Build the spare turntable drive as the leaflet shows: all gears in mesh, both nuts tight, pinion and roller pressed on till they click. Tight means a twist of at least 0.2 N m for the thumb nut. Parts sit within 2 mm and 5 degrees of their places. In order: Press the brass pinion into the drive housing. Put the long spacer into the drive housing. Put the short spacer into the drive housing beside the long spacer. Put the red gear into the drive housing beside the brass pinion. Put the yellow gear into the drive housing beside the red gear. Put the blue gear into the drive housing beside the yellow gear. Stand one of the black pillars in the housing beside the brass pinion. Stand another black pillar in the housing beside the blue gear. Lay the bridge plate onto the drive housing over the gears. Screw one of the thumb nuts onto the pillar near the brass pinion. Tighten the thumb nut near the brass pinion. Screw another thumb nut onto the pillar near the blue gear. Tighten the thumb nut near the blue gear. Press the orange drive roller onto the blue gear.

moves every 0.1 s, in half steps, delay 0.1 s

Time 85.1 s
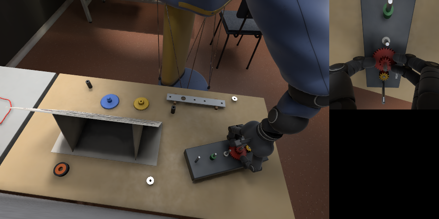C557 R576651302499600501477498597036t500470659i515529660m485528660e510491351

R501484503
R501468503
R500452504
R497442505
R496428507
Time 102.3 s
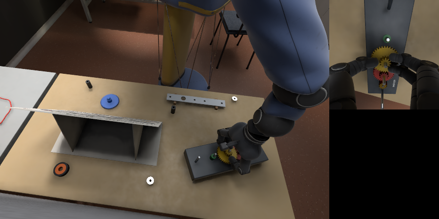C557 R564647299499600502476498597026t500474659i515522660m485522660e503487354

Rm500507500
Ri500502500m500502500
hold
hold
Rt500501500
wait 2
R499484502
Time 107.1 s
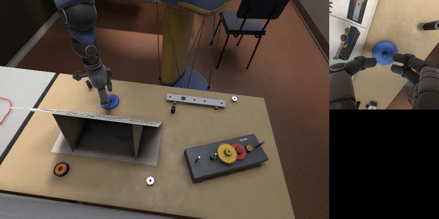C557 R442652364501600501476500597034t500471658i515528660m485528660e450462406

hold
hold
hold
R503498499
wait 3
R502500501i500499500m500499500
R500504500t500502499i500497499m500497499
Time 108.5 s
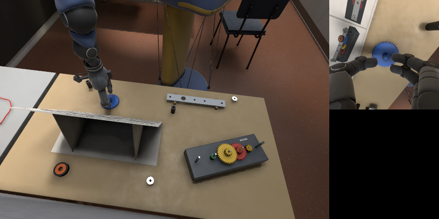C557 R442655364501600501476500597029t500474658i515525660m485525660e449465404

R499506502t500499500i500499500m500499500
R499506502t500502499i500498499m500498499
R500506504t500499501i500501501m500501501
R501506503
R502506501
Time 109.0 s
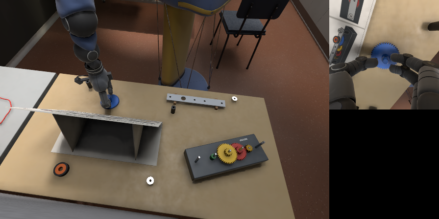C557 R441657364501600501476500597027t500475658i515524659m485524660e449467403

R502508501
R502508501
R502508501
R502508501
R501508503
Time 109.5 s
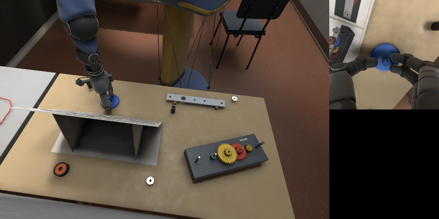C557 R441661364501600501476500597028t500474658i515524660m485524660e448469401

R501506503
R502504501
R500504500
hold
R501500503
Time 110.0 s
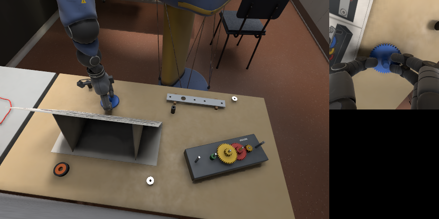C557 R441662364501600501476500597028t500474658i515524660m485524660e448471400

R502500504
hold
hold
hold
Rt500505500i500495500m500495500
R502498504
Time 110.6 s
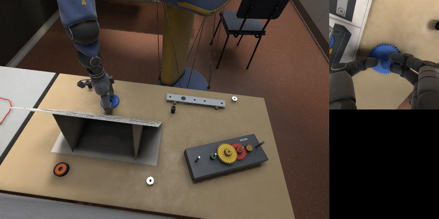C557 R441663364501600500476500597026t500475658i515524660m485524660e448471400

Ri500495500m500495500
Rt500503500i500495500m500495500
Rt500502500i500495500m500495500
Rt500503500i500495500m500495500
Rt500503500i500495500m500495500
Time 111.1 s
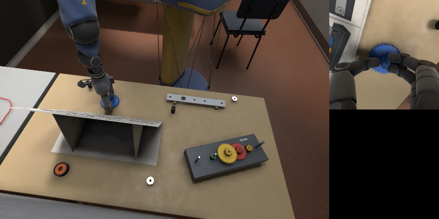C557 R442663364501600500476500597012t500481659i515515660m485516660e448471400

Rt500501500i500495500m500499500
Rt500499500i500499500
Rt500502498i500499498m500498498
Rt500504498i500498498m500496498
hold
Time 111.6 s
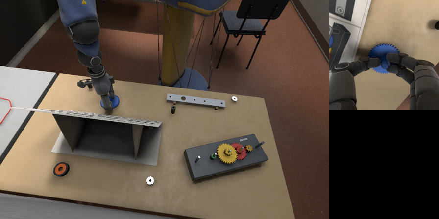C557 R442663364501600501476500597011t500481658i515514660m485515660e448471400

Rt500504499i500497499
Rm500496499
hold
R501488503m500496498e496502502
R499474502e497492510
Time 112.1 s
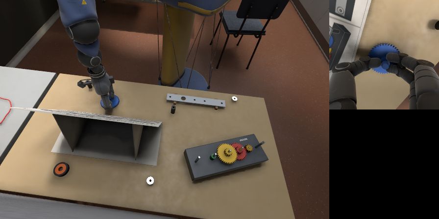C557 R441662364501600500476500597010t500482658i515514660m485514661e448470401

R500460500e503480515
R502446501
R503434502t500504498i500496498m500495497
R506424501
R526426499t500505498i500495498m500494497
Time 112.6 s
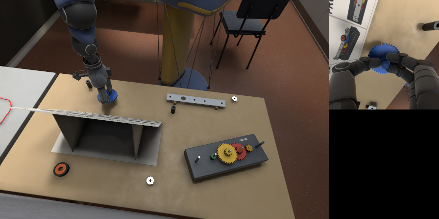C557 R442648364500600500476500597009t500482658i515514660m485514660e451458409

R548434493
R569456489
R584478487
R591488483500500500500e509506480
R591490483
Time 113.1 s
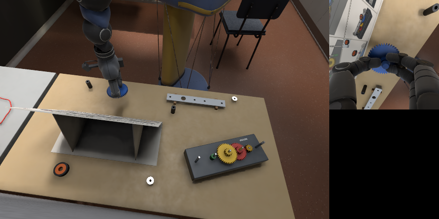C557 R463637360500600500476500597009t500482658i515513660m485514660e457451410

R590490485
R590490488
R589490490
R590490488
R590488485500502500500
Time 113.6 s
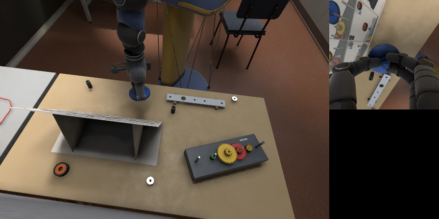C557 R485635357500600500476500597009t500482658i515513660m485514660e461451405

R588488484
R588488484
R588488484
R591486483
R591486483
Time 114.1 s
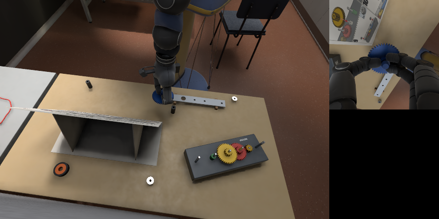C557 R511632351499600500477500597009t500482658i515513660m485514660e466455396

R589486482
R585488478
R579488467
R574488457
R568488447
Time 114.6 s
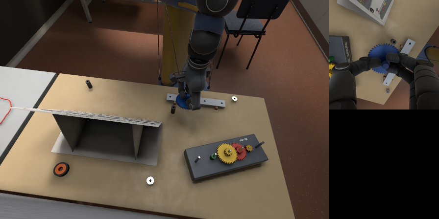C557 R531630343499600501477499597009t500482658i515513660m485514660e472461385

R560488438498502499500e529532454
R549490429e531532455
R539492421e530534457
R531494419
R526492416
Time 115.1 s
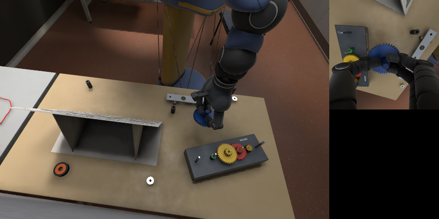C557 R545629320500600501477499597009t500482658i515513660m485514660e480469374

R524490415
R521492417
R519492421
R516496428
R513512450
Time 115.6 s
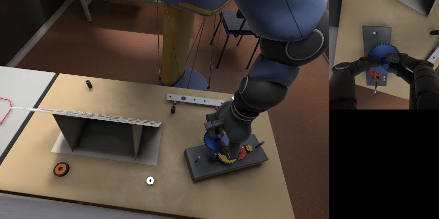C557 R550628300500600501477499597009t500482658i515513660m485514660e488475366

R509530473
R503532490
R501524498
R498510503e509514489
hold
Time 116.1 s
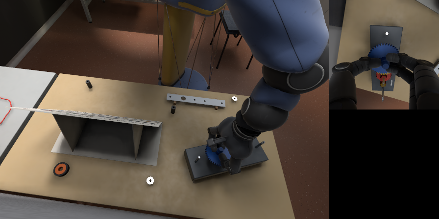C557 R551635296500600500477500597009t500482658i515513660m485514660e491480361

hold
R500498504
R501498503500500500500
R498498503503500502500
R498500503506500501500
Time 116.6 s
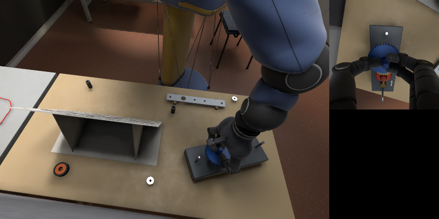C557 R551635296499600501477499597009t500482658i515513660m485514660e492480361

R499502502509500501500
R499502502511498502500
R498504503509498501500
R499504502504500500500
hold
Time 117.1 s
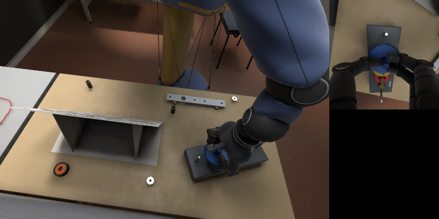C557 R551637296498600509477491597009t500482658i515513660m485514660e496482359

R501498503
hold
Rt500504499i500495497
hold
R498498503
hold
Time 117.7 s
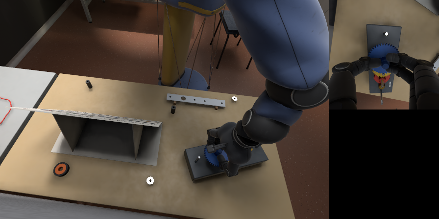C557 R551638296498600509477491597009t500482658i515513660m485514660e496483358

hold
R500494504
R499494506
hold
hold
hold
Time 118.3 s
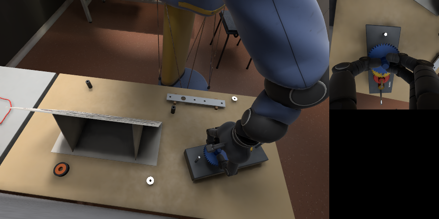C557 R551638296498600509477491597009t500482658i515513660m485514660e496483359

hold
R501496503
R501498503500498500500
R501498503
R501498503
hold
R498500503
R498502503
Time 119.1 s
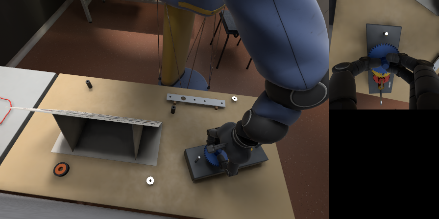C557 R551638296498600509476491597009t500482658i515513660m485514660e496483358

R500502504
R501502503
R500504504
R500506504
R501506503
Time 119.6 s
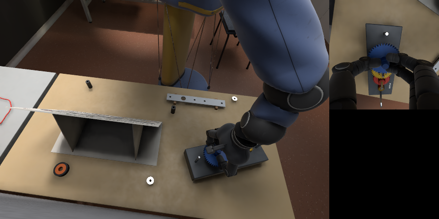C557 R551641296498600509476491597009t500482658i515513660m485514660e496484357

R501508503
R501506503
R501504503
R500502504
R500502504
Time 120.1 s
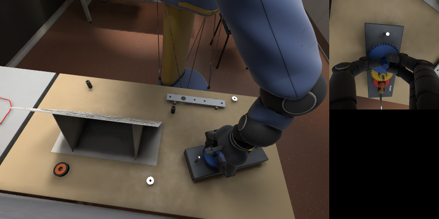C557 R551643296498600509476491597009t500482658i515513660m485514660e497486357

hold
R501500503
hold
hold
hold
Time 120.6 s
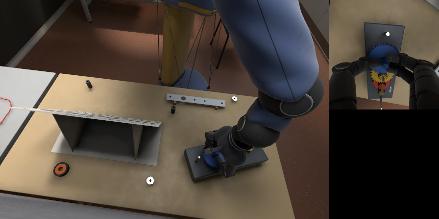C557 R551644296498600509476491597009t500482658i515513660m485514660e497487356

R500496504t500502499i500497498m500497498
Rt500500499i500499500m500499500
Rt500498500i500502500m500502500
Rt500497500i500503500m500503500
Rt500496500i500505500m500505500
Rt500492500i500510500m500509500
Rt500494500i500509500m500508500
